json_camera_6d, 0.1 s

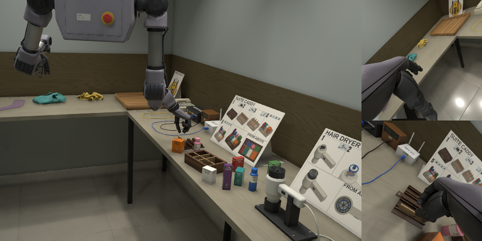R 6 55 1923, -5 96 27, 94 -5 35, 9, tips 15 35 125, 22 59 126, 5 58 125, -11 40 66, -27 38 59. L -788 -268 2020, -6 96 28, 4 28 -96, 96, tips 15 12 123, 26 -105 124, 5 -106 125, -16 -106 122, -40 -102 103. Base. Camera 668, 5 -96 -28
{"right": {"position": [0.006, 0.055, 1.923], "rotation": [-0.349, -0.269, 0.898, 0.936, -0.051, 0.348], "gripper": 0.009, "thumb": [0.015, 0.035, 0.125], "index": [0.022, 0.059, 0.126], "middle": [0.005, 0.058, 0.125], "ring": [-0.011, 0.040, 0.066], "little": [-0.027, 0.038, 0.059]}, "left": {"position": [-0.788, -0.268, 2.020], "rotation": [0.998, 0.043, 0.050, 0.036, 0.278, -0.960], "gripper": 0.096, "thumb": [0.015, 0.012, 0.123], "index": [0.026, -0.105, 0.124], "middle": [0.005, -0.106, 0.125], "ring": [-0.016, -0.106, 0.122], "little": [-0.040, -0.102, 0.103]}, "base": [0.000, 0.000, 0.000]}

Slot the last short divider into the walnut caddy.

{"right": {"position": [0.002, 0.068, 1.931], "rotation": [-0.371, -0.272, 0.888, 0.927, -0.058, 0.370], "gripper": 0.009, "thumb": [0.015, 0.035, 0.125], "index": [0.021, 0.060, 0.126], "middle": [0.005, 0.058, 0.125], "ring": [-0.012, 0.041, 0.066], "little": [-0.027, 0.038, 0.059]}, "left": {"position": [-0.788, -0.267, 2.020], "rotation": [0.998, 0.042, 0.050, 0.036, 0.277, -0.960], "gripper": 0.096, "thumb": [0.015, 0.012, 0.123], "index": [0.026, -0.105, 0.124], "middle": [0.005, -0.106, 0.125], "ring": [-0.016, -0.106, 0.122], "little": [-0.040, -0.102, 0.103]}, "base": [0.000, 0.000, 0.000]}
